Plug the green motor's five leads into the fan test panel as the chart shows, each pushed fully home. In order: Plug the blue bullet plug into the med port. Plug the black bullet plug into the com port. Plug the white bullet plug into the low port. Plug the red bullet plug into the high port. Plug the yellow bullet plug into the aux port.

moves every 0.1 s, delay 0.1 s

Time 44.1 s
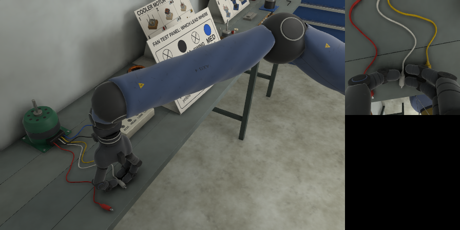C539 R457681396500600500572500569008t500484658i515514660m485514660e565577419

Rt500498500i500495500m500501500
Rt500498500i500495500m500501500
Ri500495500
Ri500495500
Ri500495500
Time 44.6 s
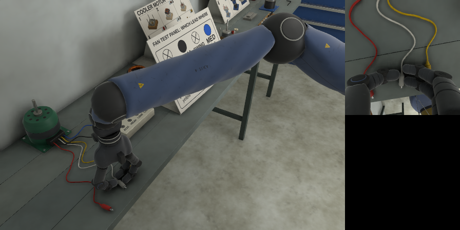C539 R457681396500600500572500569006t500482658i515507660m485514660e565577419

Rt500501500i500498500
R501499499t500504499i500499499m500497499
R501496499t500507497i500497498m500495498
R501493500t500509496i500495497m500493497
R501490499t500507497m500494498
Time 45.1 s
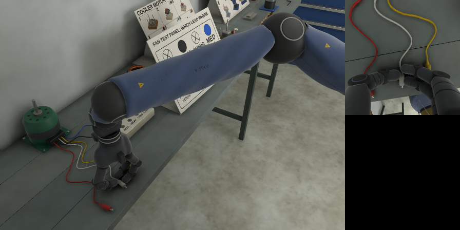C539 R457680396500600500572500569002t500485658i515505660m485514660e566577419

R501489499t500504499i500498499m500496499
R501491499t500503499
R500494499
hold
hold
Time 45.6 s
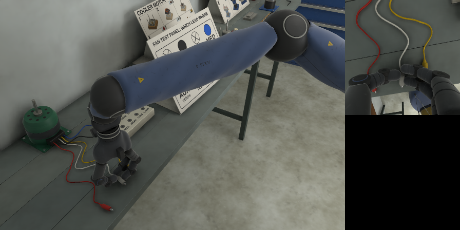C539 R457677396500600500572500569002t500485658i515505660m485514661e566575418

hold
hold
R502493501t500504498i500497498m500495498
R503488504500500501500t500505497i500496498m500494497
R504483509502500503500
R505481514505500505500
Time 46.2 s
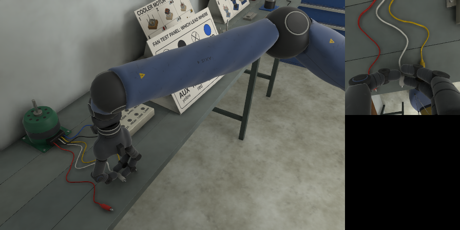C539 R458673398498600501572501569001t500485658i515505660m485513661e568572421

R508480516508499509500
R510483518510498513500
R510484520512497515500t500506497m500494497
R509485522512498515500
R509486523512498515500
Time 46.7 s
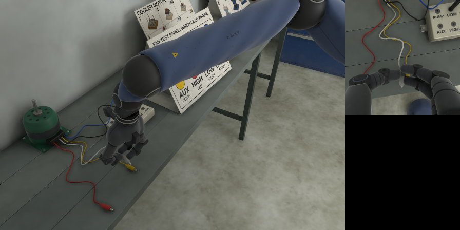C539 R461665410475595519569504572001t500486658i515505660m485513660e581560436

R510488524512498515500
R511489526512498515500t500507497i500495497m500493497
R511490528512498515500t500508496i500494496m500492496e521496528
R510491529512497515500t500505498i500496498m500494498e517510536
R509494529512498515500t500505497i500496498m500494497e514520539
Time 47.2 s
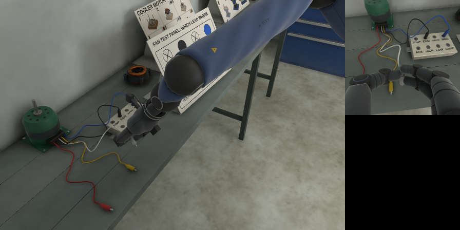C539 R465659425449578536564507576000t500486658i515504659m485513660e594555452

R509496530512498515500t500506497m500493497e513517532
R509496530513498515500i500495498e513511525
R509497529513498515500t500507496i500495497e512519529
R508499529512498515500i500494497m500492496e510527532
R505502530512498515500t500508496e509535534
